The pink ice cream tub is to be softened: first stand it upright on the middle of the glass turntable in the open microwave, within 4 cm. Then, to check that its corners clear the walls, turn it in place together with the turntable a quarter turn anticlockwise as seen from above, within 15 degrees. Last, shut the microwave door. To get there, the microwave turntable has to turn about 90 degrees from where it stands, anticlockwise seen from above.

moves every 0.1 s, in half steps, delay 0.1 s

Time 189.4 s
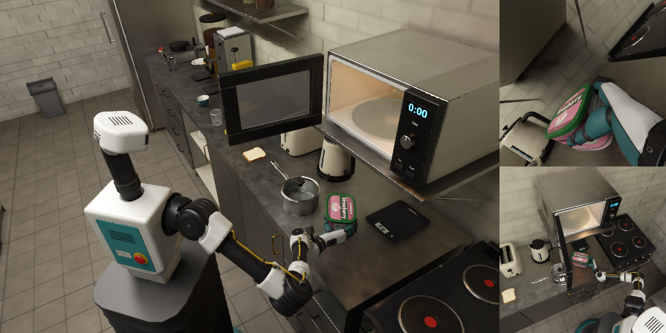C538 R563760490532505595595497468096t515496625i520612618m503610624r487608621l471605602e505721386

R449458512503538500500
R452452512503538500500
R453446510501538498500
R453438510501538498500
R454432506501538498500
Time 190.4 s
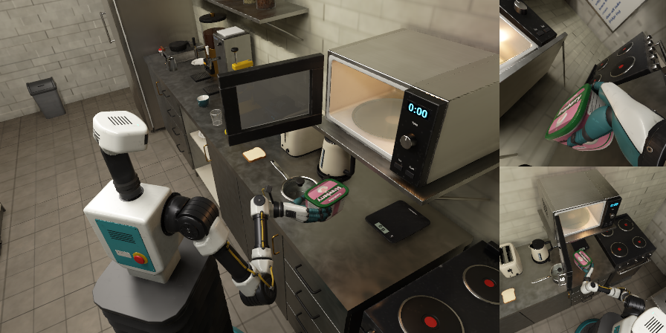C538 R542732491585506553553498415096t514496625i520612618m503610624r487608620l471606602e481749410

R467388484502538497500
R473384480501536496500
R478382476501532496500i500493502r501495501
R483384473501528496500
R487382471501524496500
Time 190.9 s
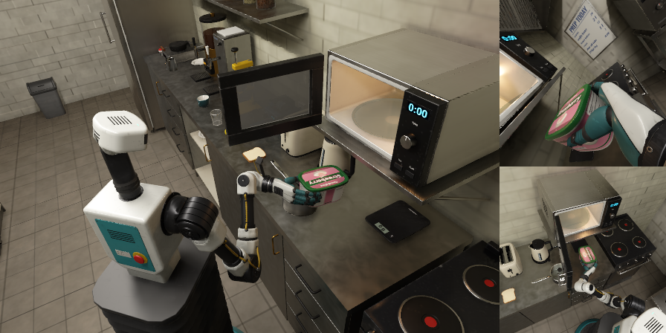C538 R536709486596506526526498404096t514495625i520612619m503610624r486608621l471605602e470752435

R494382468501520496500r501493502
R498382469501516496500r501491502
R501382471500512497500
R502382477501510498500
R506380485
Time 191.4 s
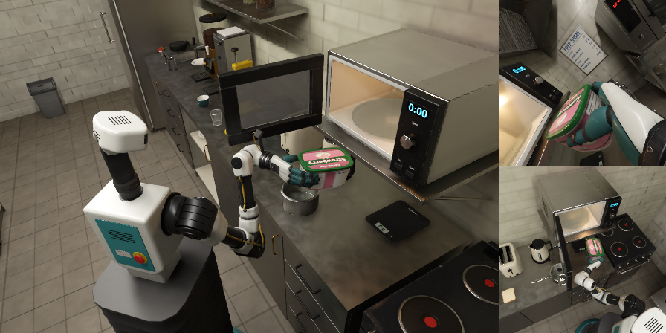C538 R535678477600506507508498400096t514496625i520612618m503610624r486608621l471605602e477743454

R513380492
R519384501
R526384509500496497500
R539392521500492497500i499494502
R552404530500490497500
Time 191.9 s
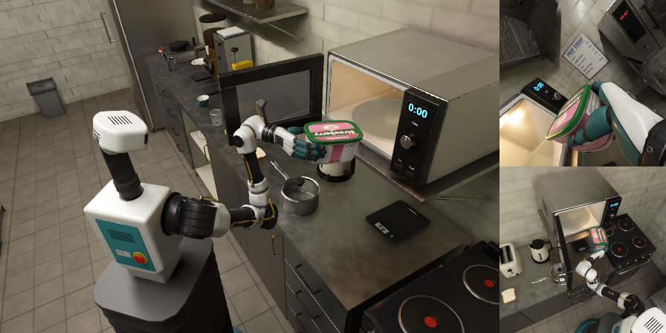C538 R540649476600506506506498400096t514496625i520612618m503610624r486608621l471605602e489724470

R558428535500488497500
R557450534501488496500
R541472525501490496500
R525484516500492497500
R509492509
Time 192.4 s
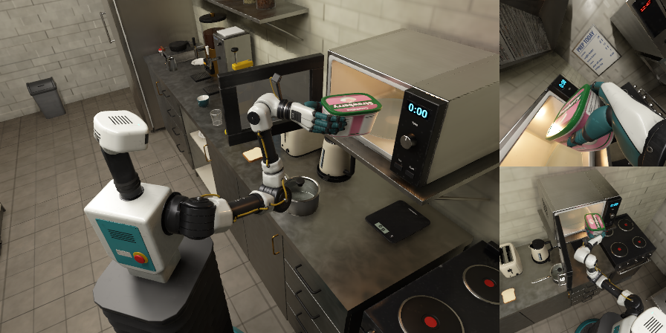C538 R554634484599506513513498401096t514496625i519612618m503610624r486608621l471605602e501707472

hold
hold
hold
Rt500538500i500495502r502491503l500498501
hold
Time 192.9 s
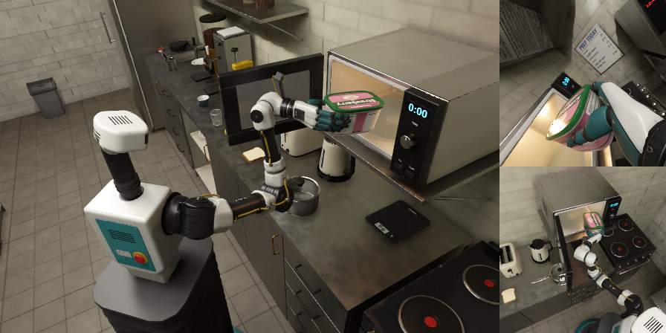C538 R556634486599505516516498401096t514496625i519612618m503610624r486608621l471605602e502706471

R495494496500500497500
Rr502496501l499498501
hold
hold
R503492502
R516492509501496498500m503480502r501494501
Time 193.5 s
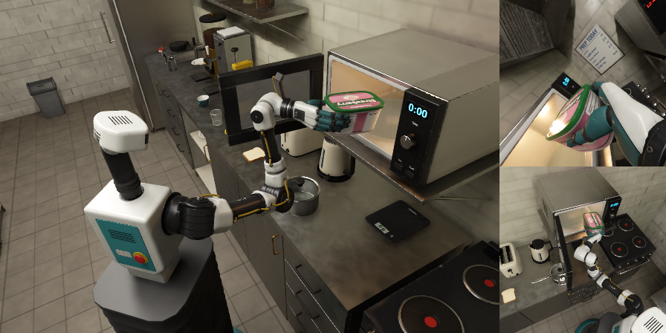C538 R556634486599505516516497401096t514496625i519612619m503610624r487608621l471605602e503707470

R536494522501492498500
R552498530501490498500
R565502540500488497500r501491503
R569508545500486497500
R570512546501484498500
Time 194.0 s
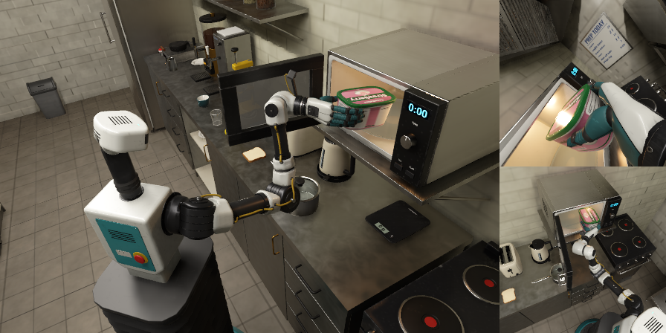C538 R569634493597505523523497403096t514496625i519612619m503610624r487608621l471604602e507703467

R569514548501484498500t499538500i501495502r501495501
R569514548501484498500
R567514547500484497500
R569510548500482497500
R568506549500480497500r501493502
